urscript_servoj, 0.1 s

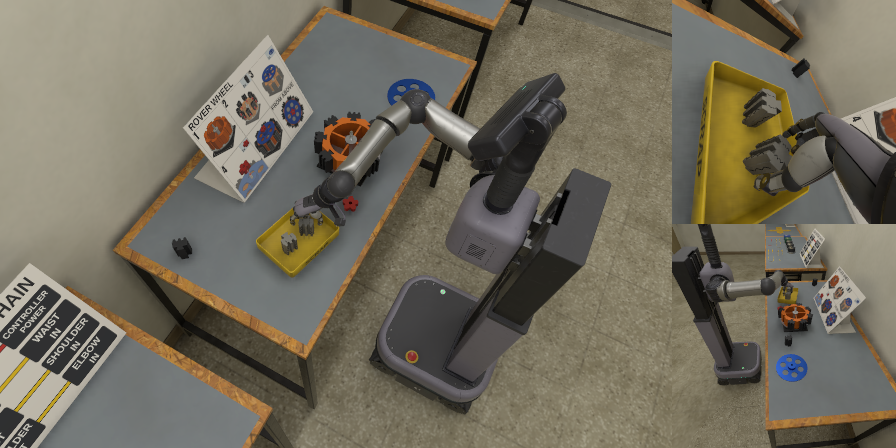R joints 100 14 75 97 -116 -56 65, 499 133 858, 0 0 -100, 87 49 0, 42, tips 12 2 104, 12 77 105, 5 37 60, -8 34 53. Torso joints 686. Base. Camera 86 724 2104, 23 -44 -87, -88 -48 1
servoj([1.7509, 0.2481, 1.3010, 1.6932, -2.0168, -0.9780, 1.1422])
rq_move(121)
set_thumb([0.012, 0.002, 0.104])
set_index([0.012, 0.077, 0.105])
set_middle([0.005, 0.037, 0.060])
set_ring([-0.008, 0.034, 0.053])
set_torso([0.686])
set_base([0.000, 0.000, 0.0000])

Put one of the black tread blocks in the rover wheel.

servoj([1.7869, 0.2551, 1.3219, 1.6957, -1.9673, -0.9954, 1.1158])
rq_move(119)
set_thumb([0.013, 0.002, 0.104])
set_index([0.012, 0.078, 0.105])
set_middle([0.005, 0.037, 0.062])
set_ring([-0.008, 0.034, 0.055])
set_base([0.000, 0.000, -0.0003])
